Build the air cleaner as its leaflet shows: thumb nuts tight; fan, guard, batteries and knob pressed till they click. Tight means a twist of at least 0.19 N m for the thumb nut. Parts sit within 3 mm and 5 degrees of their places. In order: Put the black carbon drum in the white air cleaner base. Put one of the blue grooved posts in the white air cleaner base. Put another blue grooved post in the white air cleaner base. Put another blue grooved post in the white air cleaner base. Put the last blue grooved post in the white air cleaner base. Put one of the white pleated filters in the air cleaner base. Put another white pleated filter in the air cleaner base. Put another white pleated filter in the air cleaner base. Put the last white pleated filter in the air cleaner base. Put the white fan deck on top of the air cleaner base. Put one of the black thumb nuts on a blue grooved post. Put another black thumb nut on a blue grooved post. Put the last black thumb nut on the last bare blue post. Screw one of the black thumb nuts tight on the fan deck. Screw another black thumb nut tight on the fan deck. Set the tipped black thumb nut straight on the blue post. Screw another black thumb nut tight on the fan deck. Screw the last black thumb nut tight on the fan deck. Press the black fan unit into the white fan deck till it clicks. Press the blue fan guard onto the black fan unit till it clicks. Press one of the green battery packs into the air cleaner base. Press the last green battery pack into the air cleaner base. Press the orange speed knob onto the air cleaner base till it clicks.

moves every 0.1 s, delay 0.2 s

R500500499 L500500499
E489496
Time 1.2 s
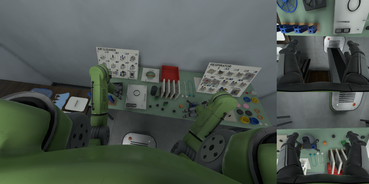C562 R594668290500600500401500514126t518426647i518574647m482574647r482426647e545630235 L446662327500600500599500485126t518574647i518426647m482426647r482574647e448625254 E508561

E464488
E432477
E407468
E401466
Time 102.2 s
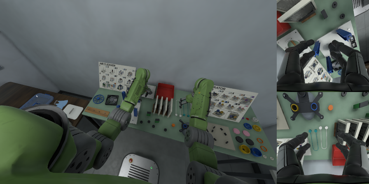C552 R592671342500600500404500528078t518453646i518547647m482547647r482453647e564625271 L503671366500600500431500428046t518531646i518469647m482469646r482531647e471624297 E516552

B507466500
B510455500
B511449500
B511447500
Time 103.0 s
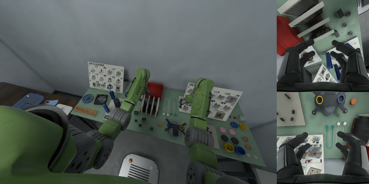C552 R591671342499600500404499528078t518453646i518547647m482547647r482453647e561625272 L502671366499600500431500428046t518531646i518469647m482469646r482531647e468624297 E516552

hold
hold
L498499499500500500500
hold
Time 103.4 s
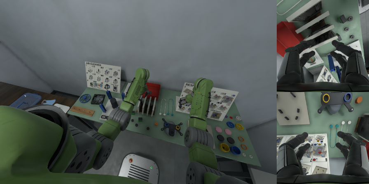C552 R591671342500600500404500528078t518453646i518547647m482547647r482453647e563625271 L502671366500600500431500427046t518531646i518469647m482469646r482531647e470624297 E516552

hold
hold
hold
hold
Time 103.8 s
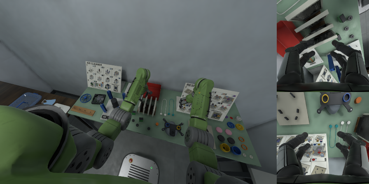C552 R592671342500600500404500528078t518453646i518547647m482547647r482453647e564625271 L503671366500600500431500428046t518531646i518469647m482469646r482531647e471624297 E516552

hold
hold
L509503494500512500500t500497500i500504500m500504500r500496500
L521506489500524500500t500491500i500510500m500509500r500490500
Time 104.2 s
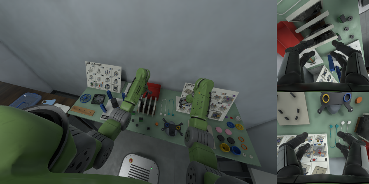C552 R592671342500600500404500528078t518453646i518547647m482547647r482453647e564625271 L503671366500600500431500428046t518531646i518469647m482469646r482531647e471624297 E516552

L529508485500531500500t500498500i500504499m500503499r500496499
L530508484500532500500t500491498i500514496m500514496r500485496
L529509484500533500500t500497500i500504500m500504500r500496500
L528509485500533499500t500497501i500502501
